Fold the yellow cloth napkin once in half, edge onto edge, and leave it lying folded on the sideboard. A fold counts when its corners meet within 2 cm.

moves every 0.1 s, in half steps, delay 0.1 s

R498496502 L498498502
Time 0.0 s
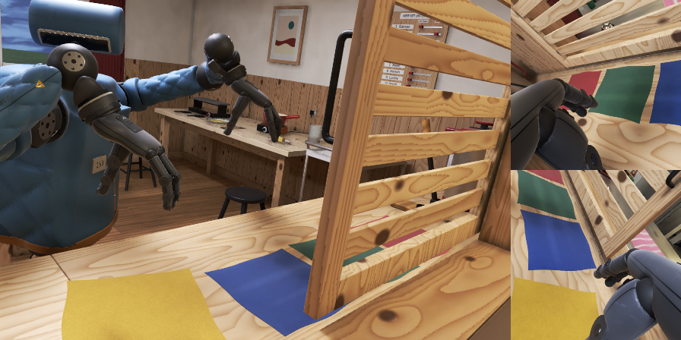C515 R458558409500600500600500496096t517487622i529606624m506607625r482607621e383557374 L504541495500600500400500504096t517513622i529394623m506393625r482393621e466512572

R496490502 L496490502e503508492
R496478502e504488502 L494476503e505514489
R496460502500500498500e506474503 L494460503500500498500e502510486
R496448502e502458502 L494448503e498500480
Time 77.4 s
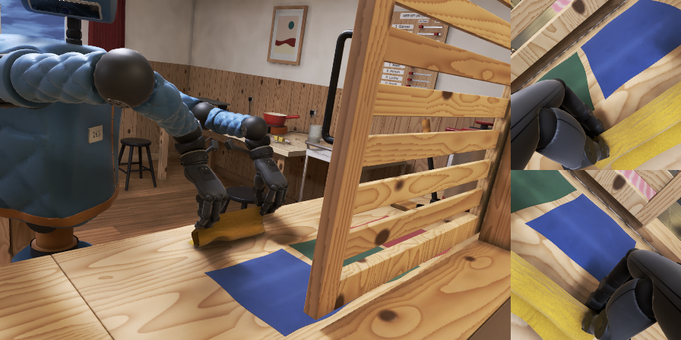C515 R485593466494600506571509430000t516531624i523547624m506549624r487547621e448511413 L519593499493600506429491570000t517465624i524449625m506450625r487452621e462546581

R530550462505500505500 L531550470506500503500
R525540471504500504500 L527538477m500505497e495484420
R518528478502500502500 L520526486502500502500e492478432
R507520487t502517495 L511514495502498500500
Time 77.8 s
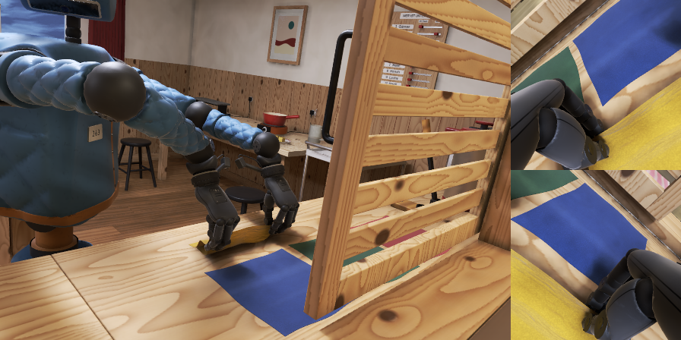C515 R492601459491599510570513430000t516532623i523547624m506550624r487547621e446516409 L526603492490599509430487570000t517465624i524449625m506450625r487452621e461544563

R501512494m500495498
Rt502517495
hold
hold
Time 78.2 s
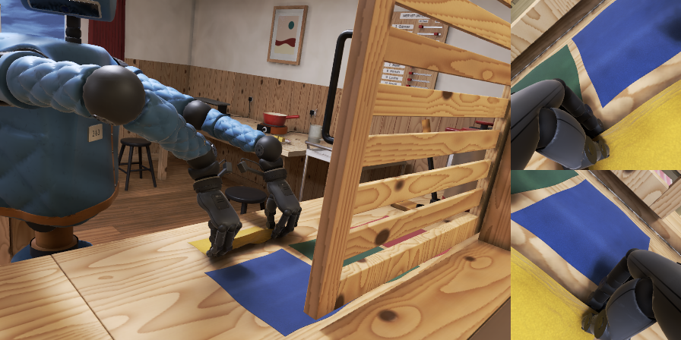C515 R493604458491599510570514430000t517532623i524548624m506550624r487548622e446518408 L527604491490599510429486570000t517465624i524449625m506450625r487452621e460542558

R496500498
R496496500 L499494506
R493478505498500498500 L495476511498500496500
R487456510493500495500 L490452517495500493500e517486558
R482432514491500493500e501460508 L485430524493500491500e521474574
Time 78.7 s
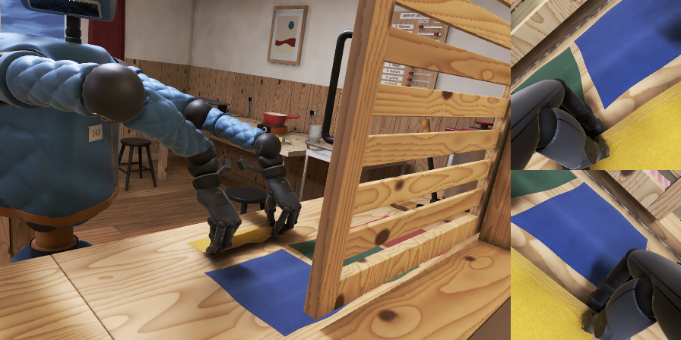C515 R492599459492599508570511430000t517532623i524548624m506550624r487548621e446515409 L526599492492599508429489570000t517465624i524448625m506450625r487452621e462541565

R478416521491500491500e502448514 L479414527491500491500
R473412529489500491500 L472408535491500491500
R462418541491500491500 L465414546491500491500
R452436558493500495500 L455436564
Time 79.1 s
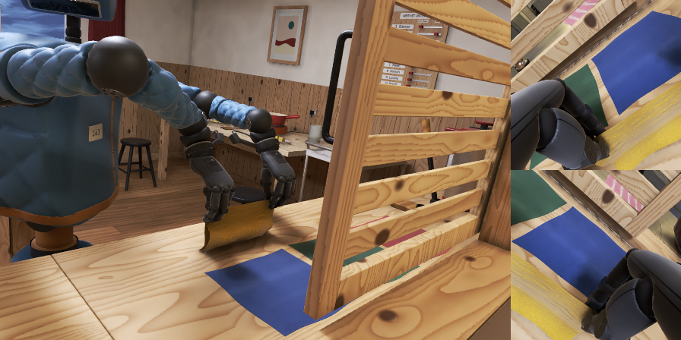C515 R488583463499600502571502429000t517532624i524548624m506550624r487548621e446507411 L521583497499600502429498570000t517465624i524448625m506450625r487452621e464536578

R442456571 L444454575498500498500
R437476578e528484565 L437474582
R438492574e528494567 L439490580
R459500547e517498546 L462498551
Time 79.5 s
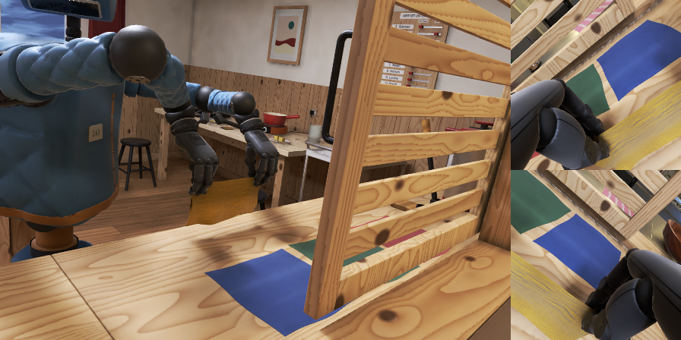C515 R476575479501600500571500429000t517532624i524548624m506550624r487548621e451501422 L510575513501600499429501570000t517465624i524448625m506450625r487452621e462534600

R484500516e506502515 L486498520e496496515
hold
R498498496 L500494500
hold
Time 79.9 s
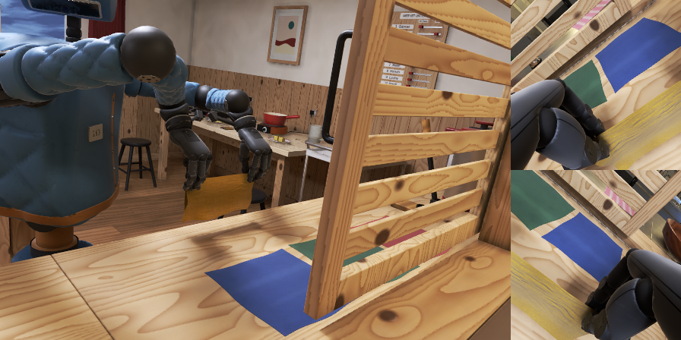C515 R473575483500600500571500429000t517532624i524548624m506550624r487548621e453501428 L506575517500600500429500570000t517465624i524448625m506450625r487452621e460533607

hold
hold
hold
hold
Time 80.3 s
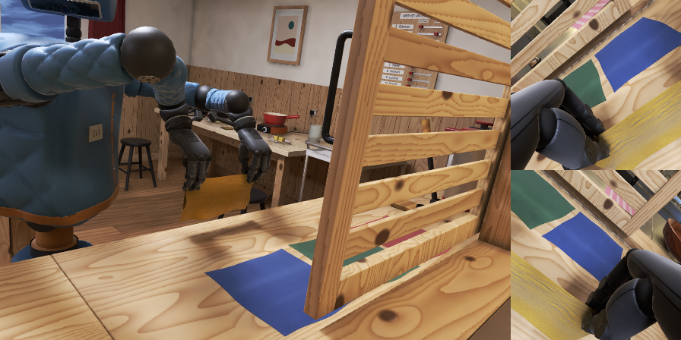C515 R472575483500600500571500429000t517532624i524548624m506550624r487548621e453501428 L506576517500600500429500570000t517465624i524448625m506450625r487452621e460533607

L500496502
hold
hold
hold
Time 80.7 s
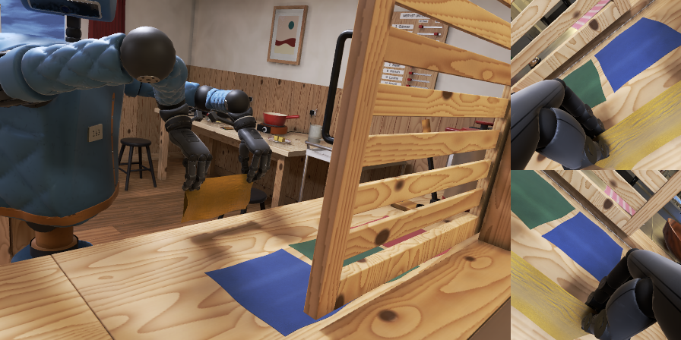C515 R472575483500600500571500429000t517532624i524548624m506550624r487548621e453501428 L506575517500600500429500570000t517465624i524448625m506450625r487452621e460533607

hold
hold
hold
hold
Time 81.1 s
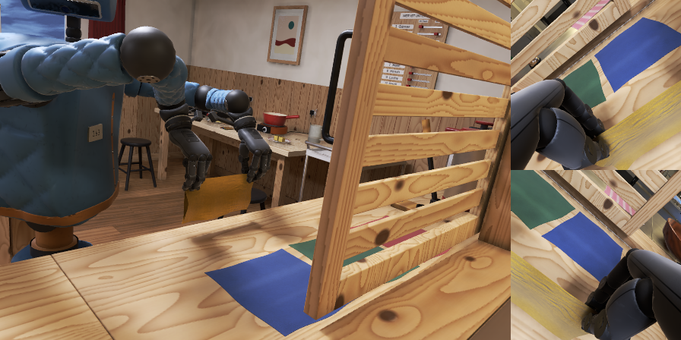C515 R472575483500600500571500429000t517532624i524548624m506550624r487548621e453501428 L506575517500600500429500570000t517465624i524448625m506450625r487452621e460533607

hold
hold
hold
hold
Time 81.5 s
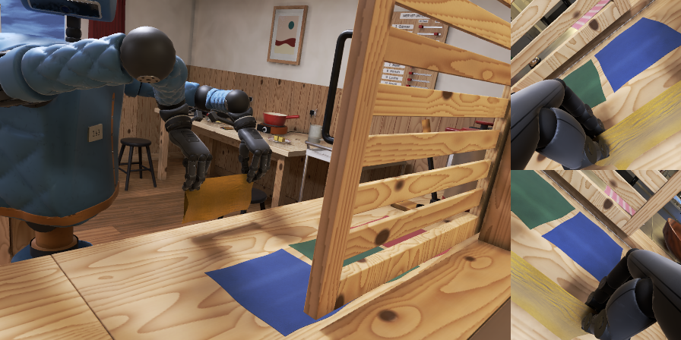C515 R472575483500600500571500429000t517532624i524548624m506550624r487548621e453501428 L506575517500600500429500570000t517465624i524448625m506450625r487452621e460533607

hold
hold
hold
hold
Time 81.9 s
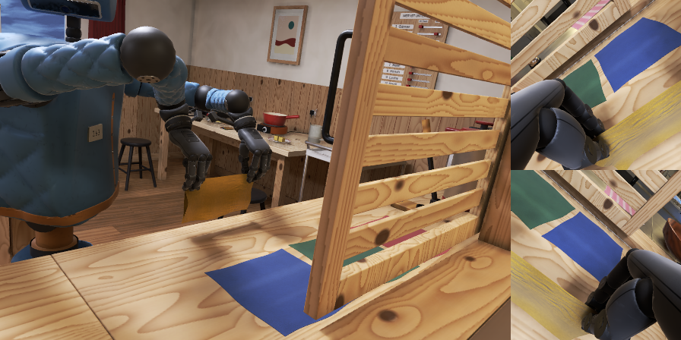C515 R472575483500600500571500429000t517532624i524548624m506550624r487548621e453501428 L506575517500600500429500570000t517465624i524448625m506450625r487452621e460533607

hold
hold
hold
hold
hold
